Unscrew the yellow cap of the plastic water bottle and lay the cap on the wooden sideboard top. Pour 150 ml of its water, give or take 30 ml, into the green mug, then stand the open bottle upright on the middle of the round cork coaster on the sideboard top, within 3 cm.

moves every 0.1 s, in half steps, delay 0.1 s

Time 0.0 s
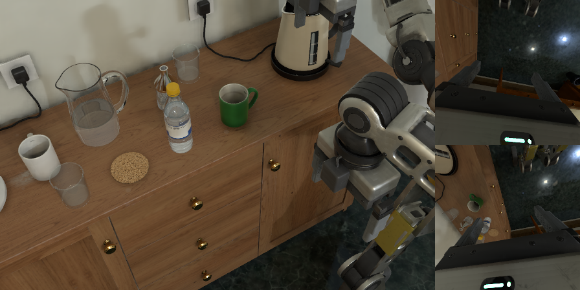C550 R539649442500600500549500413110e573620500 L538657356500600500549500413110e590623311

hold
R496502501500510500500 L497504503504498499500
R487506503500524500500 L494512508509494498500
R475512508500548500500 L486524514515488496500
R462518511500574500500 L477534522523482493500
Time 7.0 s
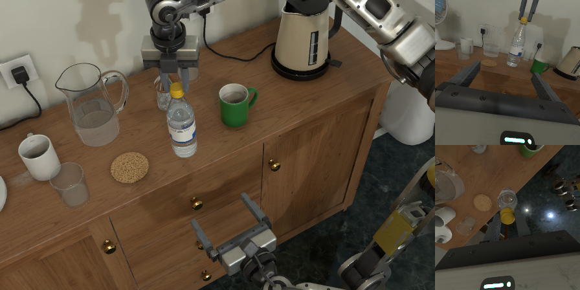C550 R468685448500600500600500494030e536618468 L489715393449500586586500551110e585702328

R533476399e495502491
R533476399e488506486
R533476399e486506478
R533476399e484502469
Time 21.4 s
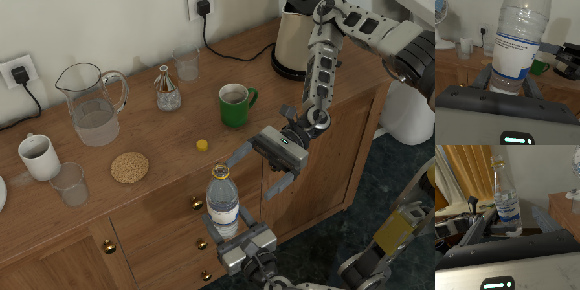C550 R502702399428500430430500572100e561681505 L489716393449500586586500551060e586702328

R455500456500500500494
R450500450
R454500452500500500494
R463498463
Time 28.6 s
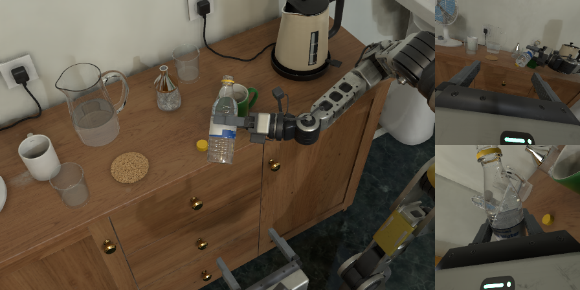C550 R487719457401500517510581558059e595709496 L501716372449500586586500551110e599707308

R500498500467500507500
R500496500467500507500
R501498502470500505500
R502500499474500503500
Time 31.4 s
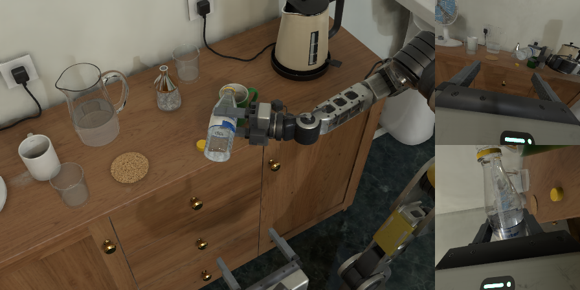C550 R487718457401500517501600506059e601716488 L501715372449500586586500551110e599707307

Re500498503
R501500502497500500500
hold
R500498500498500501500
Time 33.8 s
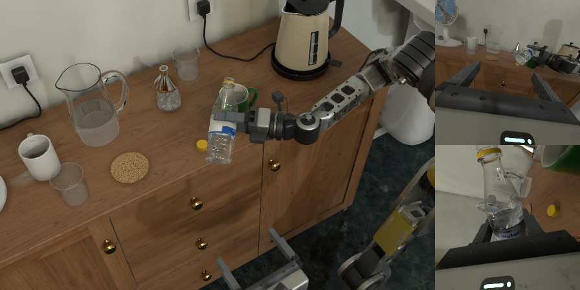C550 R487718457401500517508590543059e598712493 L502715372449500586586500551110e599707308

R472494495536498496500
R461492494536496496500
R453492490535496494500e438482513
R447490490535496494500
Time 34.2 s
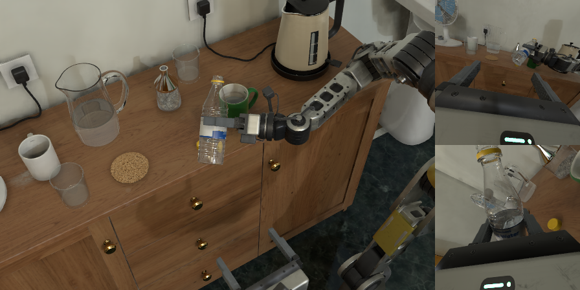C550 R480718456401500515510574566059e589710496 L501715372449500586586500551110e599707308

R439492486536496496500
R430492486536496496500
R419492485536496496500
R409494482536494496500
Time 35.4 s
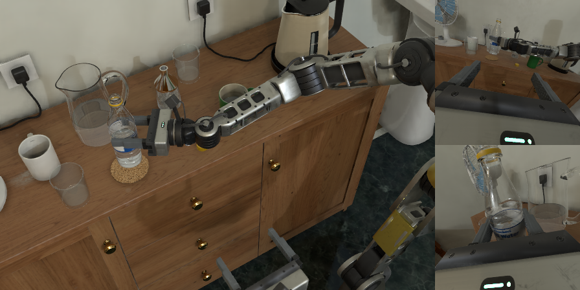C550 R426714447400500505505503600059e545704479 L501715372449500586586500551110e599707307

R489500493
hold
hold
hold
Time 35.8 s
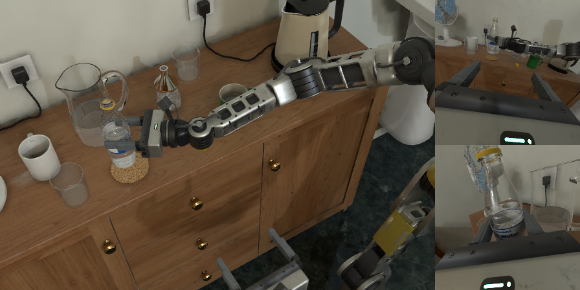C550 R424714446400500504504500600059e542704476 L501715371449500586586500551110e599707307

hold
hold
R500508500
R500518500
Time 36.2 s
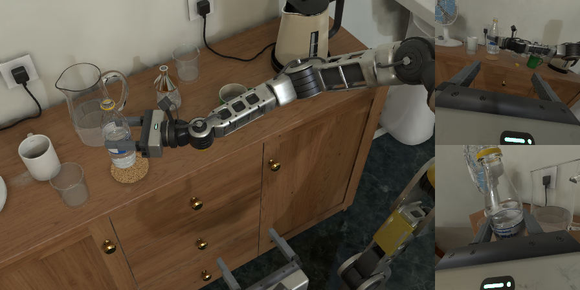C550 R424715446400500504504500600059e543704476 L501715372449500586586500551110e599707307

R500528500
R501532502
R501530502
R500522500
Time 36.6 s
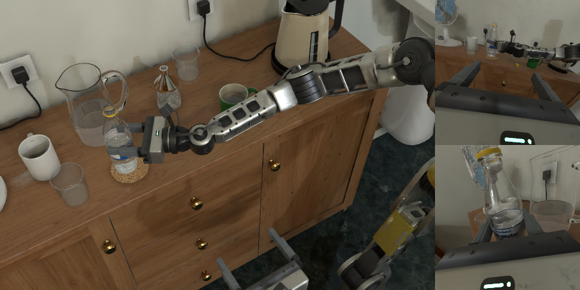C550 R424721446400500504504500600059e543706473 L501715372449500586586500551110e599707307

R499512498
R500502500500500500540
R500504500500500500540
R500504500500500500540
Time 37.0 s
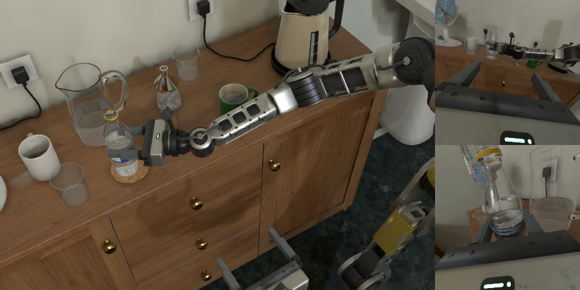C550 R424723446400500504504500600059e543707472 L502715372449500586586500551110e599707307

R500502500500500500540
R500502500500500500527
hold
hold
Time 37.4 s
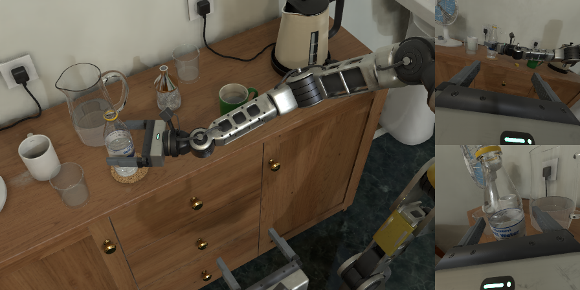C550 R424724446400500504504500600100e543707472 L502715372449500586586500551110e599707307

hold
hold
hold
hold
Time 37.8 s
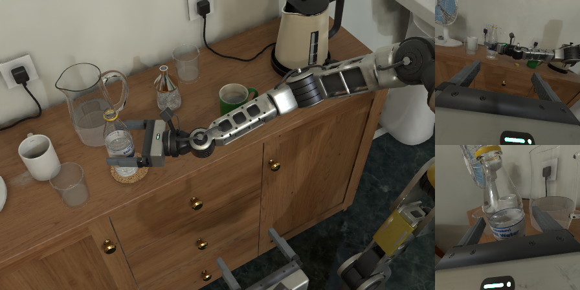C550 R424724446400500504504500600100e543707472 L502715372449500586586500551110e599707307

hold
hold
hold
R513500500
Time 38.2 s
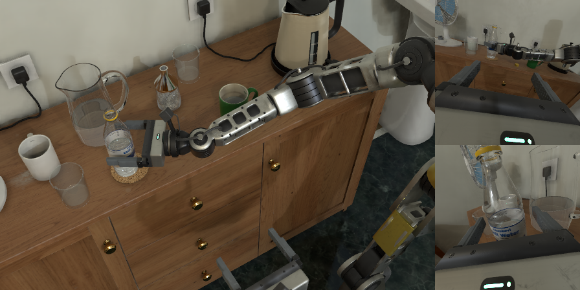C550 R424724446400500504504500600100e543708472 L502715372449500586586500551110e599707307

R528498500
R548492498
R567486499
R580478498
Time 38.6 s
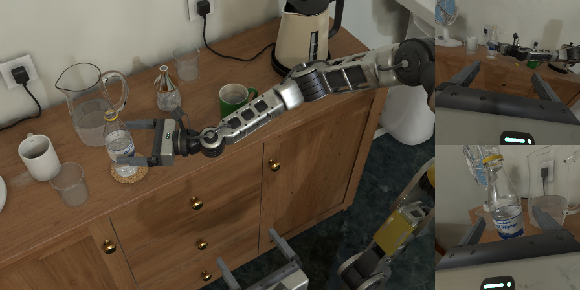C550 R432723445400500504504500600100e547707477 L501715372449500586586500551110e599707307

R584470497
R573470496
R556474498
R531484500
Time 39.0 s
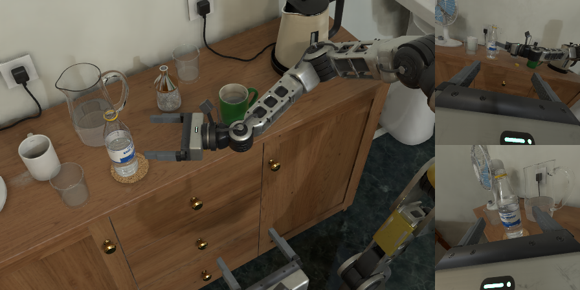C550 R448717445400501504504500600100e555703489 L502715372449500586586500551110e599707307

R511492501
hold
hold
hold
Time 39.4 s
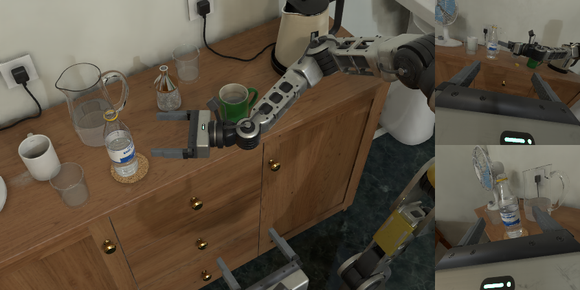C550 R451715445400500504504500600100e557700492 L502715372449500586586500551110e599707307

hold
hold
hold
hold
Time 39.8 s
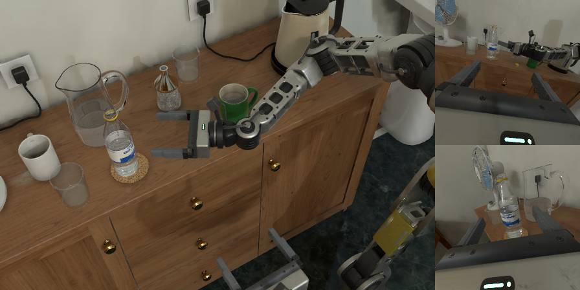C550 R451715445400500504504500600100e557700492 L502715372449500586586500551110e599707307

hold
hold
hold
hold
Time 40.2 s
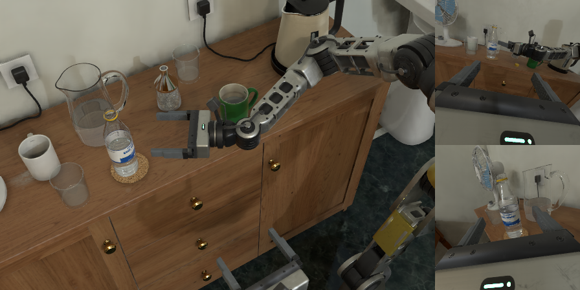C550 R451715445400500504504500600100e557700492 L502715372449500586586500551110e599707307

hold
hold
hold
hold
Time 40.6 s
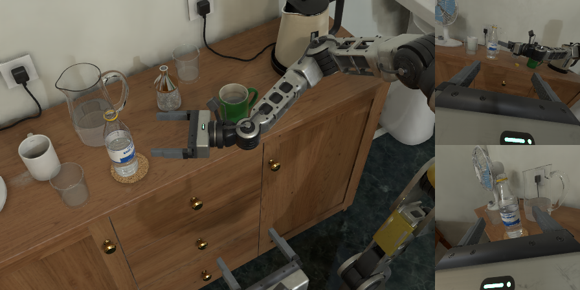C550 R451715445400500504504500600100e557700492 L502715372449500586586500551110e599707307

done
